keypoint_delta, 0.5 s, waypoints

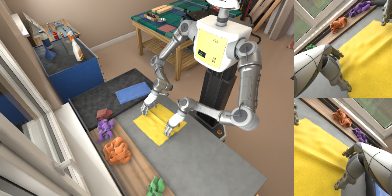R -43 1028 862, 0 100 0, -80 0 -59, 100, tips 9 -6 133, 25 108 136, 7 111 135, -11 112 132. L 106 1028 683, 0 100 0, 80 0 59, 101, tips 9 7 134, 25 -109 136, 6 -111 135, -11 -112 132. Base. Camera 1061, -5 72 70, 100 7 0

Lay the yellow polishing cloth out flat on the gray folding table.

R496498500469500479530500519t504522500i500485499m500479500r500479500 L500499498468499479532500521t504479500i500521500m500521500r500521500 B500500500
